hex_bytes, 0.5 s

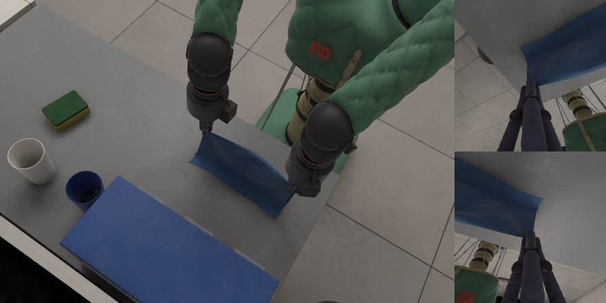R 8 753 458, 0 100 0, -92 0 -40, 4. L 201 752 321, 0 100 0, -81 0 58, 4. Camera 857, 7 88 47, 100 -7 0

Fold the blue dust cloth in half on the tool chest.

69C5ABA7E800800800FFF54C7FDA86800800800FFB
